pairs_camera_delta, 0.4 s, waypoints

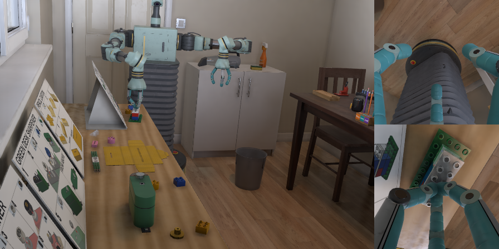R -265 -97 2083, -8 95 29, 100 6 6, 0, tips 0 -5 146, 4 3 147, -5 3 146. L 204 -252 2425, -7 95 29, 2 29 -96, 76, tips 0 46 147, 39 -23 147, -40 -23 146. Base. Camera 598, 7 -95 -29

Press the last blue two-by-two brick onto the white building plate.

R: position x=+0 y=-4 z=+0 rotation rx=-0.1 ry=+0.1 rz=-0.1 grip=+49 thumb thumb_x=+0 thumb_y=+30 thumb_z=-23 index index_x=-37 index_y=-22 index_z=-39 middle middle_x=+36 middle_y=-21 middle_z=-37 | L: position x=+0 y=-1 z=+1 rotation rx=-0.1 ry=+0.0 rz=+0.0 grip=+1 thumb thumb_x=+0 thumb_y=+0 thumb_z=+0 index index_x=+0 index_y=+0 index_z=+0 middle middle_x=+1 middle_y=+1 middle_z=+1 | base forward=+0 left=+0 turn_left=+0.0
